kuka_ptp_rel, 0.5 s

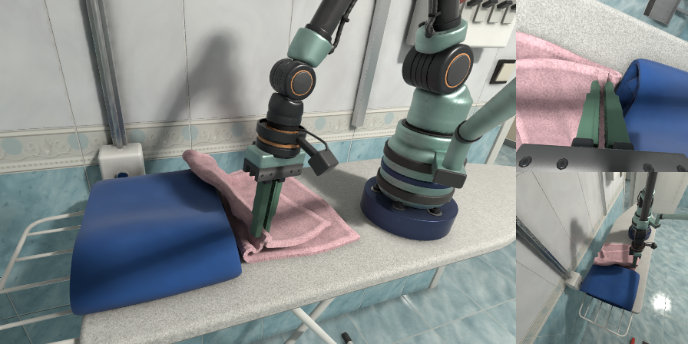R joints -49 16 135 22 80, 217 253 937, 9 10 -99, 50 86 13, 5. Camera 69 610 1244, 36 -81 -47, -90 -43 5

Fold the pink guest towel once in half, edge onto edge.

PTP_REL {A1 -0.30, A2 1.39, A3 -14.99, A4 21.49, A5 5.90}
GRIP(4.0)
